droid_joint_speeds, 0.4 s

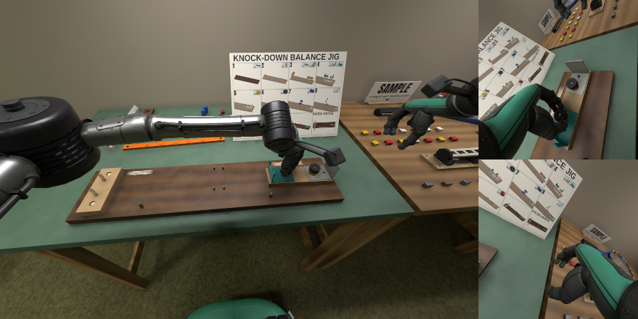R joints 90 97 -76 111 -104 63 -150, 474 -469 145, 0 0 -100, 98 -21 0, 46, tips 15 16 124, 24 78 126, 7 77 125, -10 40 66, -21 39 59. L joints 95 8 -93 96 58 -63 53, 450 -175 69, 1 0 -100, -73 68 0, 23, tips 16 -28 124, 24 -66 125, 6 -65 125, -10 -41 57, -22 -41 51. Torso joints 230. Base. Head -5 38. Camera 147 -7 432, 69 -7 -72, -9 -100 1

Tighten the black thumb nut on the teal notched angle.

[0.00, 0.00, 0.00, 0.00, 0.00, 0.00, 0.00, 0.52, 0.000, 0.000, 0.000, 0.000, 0.000, 0.000, 0.000, 0.000, 0.000, 0.000, 0.000, 0.000, 0.000, 0.000, 0.000, -0.13, 0.08, 0.15, -0.30, 0.95, 0.35, -1.94, 0.93, -0.002, 0.003, 0.000, 0.000, 0.000, 0.000, 0.000, -0.003, 0.002, -0.001, -0.004, -0.003, 0.000, 0.000, 0.000, 0.000, 0.000, 0.000, 0.000, 0.00, 0.00]
